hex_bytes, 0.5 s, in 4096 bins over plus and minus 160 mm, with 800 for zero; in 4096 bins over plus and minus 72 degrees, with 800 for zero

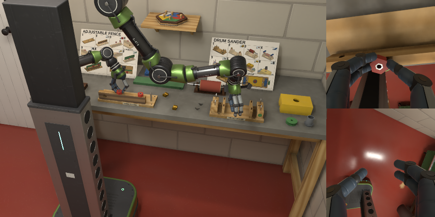R 338 902 1204, 11 93 -34, 13 -35 -93, 50, tips 0 -34 145, 12 33 147, -12 33 147. L -262 1016 1568, 0 100 0, 91 0 -40, 20, tips 0 19 144, 12 -15 144, -12 -22 146. Base. Camera 1102, 0 59 81, 100 1 0

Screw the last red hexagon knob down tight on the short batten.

800800800800800800993800800800800800800800800800800800800800800800BCE800A008D78006B486380061C8AA800800800
